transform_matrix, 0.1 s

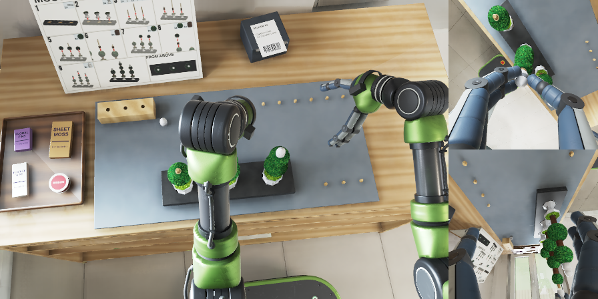R 594 -101 206, 0 50 -86, -100 1 0, 126, tips 0 -74 145, 12 73 146, -12 73 147. L 504 158 319, -1 6 -100, 74 -67 -5, 10, tips 0 14 145, 12 -11 147, -12 -15 146. Camera 230 193 1082, 33 -3 -94, -11 -99 -1
right matrix: -0.006 -1.000 0.001 0.594 -0.863 0.005 0.504 -0.101 -0.504 0.002 -0.863 0.206; gripper: 0.126; thumb: 0.000 -0.074 0.145; index: 0.012 0.073 0.146; middle: -0.012 0.073 0.147
left matrix: 0.671 0.742 -0.008 0.504 0.741 -0.669 0.060 0.158 0.039 -0.046 -0.998 0.319; gripper: 0.010; thumb: 0.000 0.014 0.145; index: 0.012 -0.011 0.147; middle: -0.012 -0.015 0.146

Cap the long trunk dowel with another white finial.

right matrix: -0.006 -1.000 0.001 0.594 -0.864 0.005 0.504 -0.101 -0.504 0.002 -0.864 0.206; thumb: 0.000 -0.073 0.146; middle: -0.012 0.073 0.146
left matrix: 0.670 0.742 0.000 0.504 0.741 -0.669 0.059 0.158 0.044 -0.039 -0.998 0.314; gripper: 0.000; thumb: 0.000 0.010 0.144; index: 0.012 -0.008 0.146; middle: -0.012 -0.009 0.144
